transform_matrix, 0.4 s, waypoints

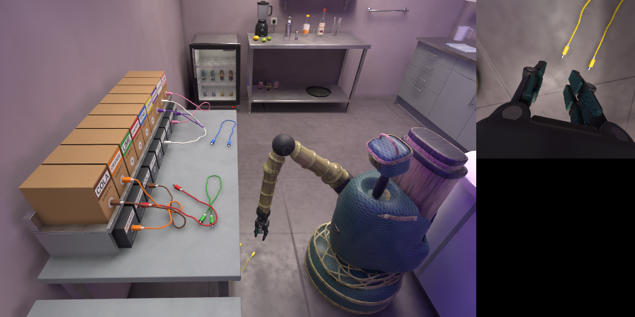R 558 -216 207, 1 0 -100, 79 -62 0, 44. Base. Camera 877 776 1637, -13 -78 -61, -99 16 1
matrix: 0.616 0.788 0.006 0.558 0.788 -0.616 0.003 -0.216 0.006 0.003 -1.000 0.207; gripper: 0.044
base: 0.000 0.000 0.000

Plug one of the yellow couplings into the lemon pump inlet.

matrix: 0.617 0.783 -0.079 0.689 0.777 -0.622 -0.097 -0.262 -0.126 -0.001 -0.992 0.129
